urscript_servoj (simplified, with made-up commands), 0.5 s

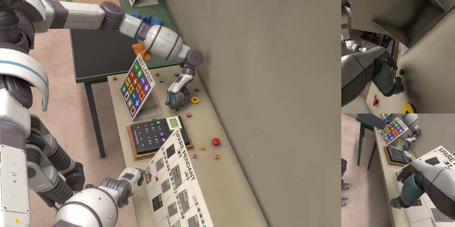R joints 31 90 -74 133 49 -16 3, 310 -293 877, 4 5 -100, 58 81 6, 70, tips 21 13 153, 30 103 155, 6 104 155. L joints 65 35 -84 61 126 -84 -150, 625 157 799, 5 -49 -87, 90 39 -17, 15, tips 24 -34 133, 26 -83 135, 9 -55 93. Torso joints 569. Base. Camera 275 -1005 2094, 17 65 -74, 97 -24 1
right: servoj([0.5416, 1.5667, -1.2840, 2.3293, 0.8588, -0.2853, 0.0486])
right: rq_move(105)
right: set_thumb([0.021, 0.013, 0.153])
right: set_index([0.030, 0.103, 0.155])
right: set_middle([0.006, 0.104, 0.155])
left: servoj([1.1350, 0.6045, -1.4717, 1.0561, 2.1925, -1.4701, -2.6201])
left: rq_move(224)
left: set_thumb([0.024, -0.034, 0.133])
left: set_index([0.026, -0.083, 0.135])
left: set_middle([0.009, -0.055, 0.093])
set_torso([0.569])
set_base([0.000, 0.000, 0.0000])

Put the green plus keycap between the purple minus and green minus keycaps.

right: servoj([0.5416, 1.5666, -1.2839, 2.3289, 0.8605, -0.2851, 0.0471])
left: servoj([1.1274, 0.6017, -1.4757, 1.0548, 2.1753, -1.5020, -2.6616])
left: set_thumb([0.024, -0.033, 0.133])
